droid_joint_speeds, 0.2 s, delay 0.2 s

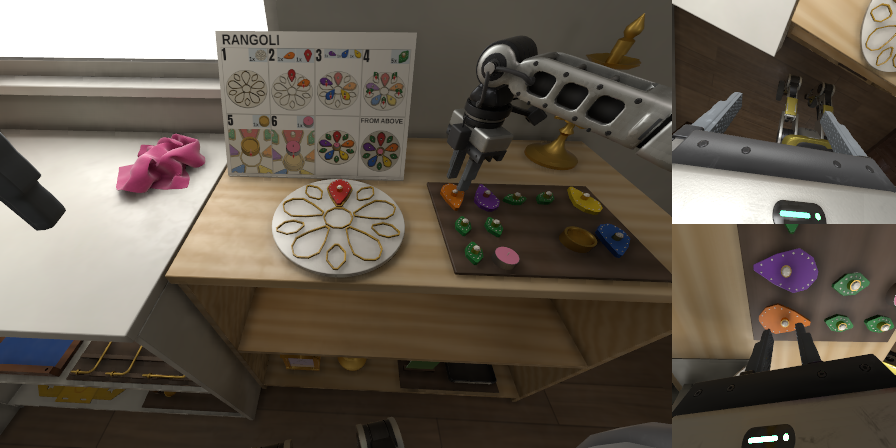R joints 82 53 -77 80 -96 96 -65, 511 -337 59, 0 0 -100, -100 -3 0, 32. L joints 128 60 -85 124 -52 109 -108, 282 219 264, 0 0 -100, 0 -100 0, 110. Torso joints 329. Base. Head -10 46. Camera 119 -14 384, 68 -12 -72, -17 -98 0

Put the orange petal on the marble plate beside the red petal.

[-0.04, 0.01, -0.01, 0.00, -0.01, -0.05, -0.01, 0.71, 0.00, 0.00, 0.00, 0.00, 0.00, 0.00, 0.00, 0.00, 0.000, 0.000, 0.000, 0.00, 0.00, 0.00]
